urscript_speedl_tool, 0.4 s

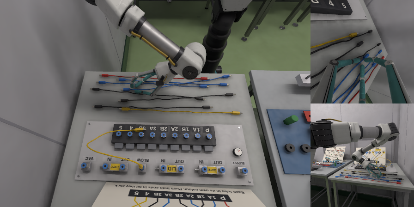R -96 634 381, -76 65 -2, -35 -38 86, 16, tips 0 -14 200, 12 7 199, -12 7 199. Base. Camera 654, -1 90 43, 100 1 0

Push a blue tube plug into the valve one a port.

speedl(in_tool([0.011, 0.005, 0.016, 0.00, 0.00, 0.00]), a=5)
rq_move(231)
set_thumb([0.000, 0.000, 0.000])
set_index([0.000, 0.000, 0.000])
set_middle([0.000, 0.000, 0.000])
set_base([0.000, 0.000, 0.000])
